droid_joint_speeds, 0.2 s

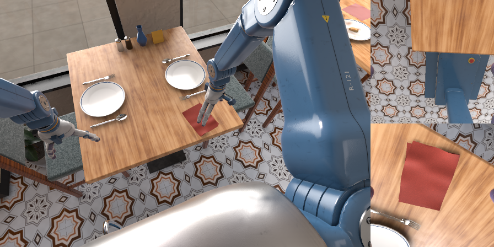R joints 119 15 96 -18 -22 -117, 529 -306 903, 0 1 -100, -51 86 1, 126, tips 0 -75 145, 12 74 146, -12 73 146. L joints 124 0 97 0 -26 90, 546 225 945, 0 0 -100, 0 -100 0, 126, tips 0 75 145, 12 -74 147, -12 -74 147. Torso joints 840. Camera 143 -25 1585, 46 -19 -86, -37 -93 1

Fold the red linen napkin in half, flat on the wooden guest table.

done
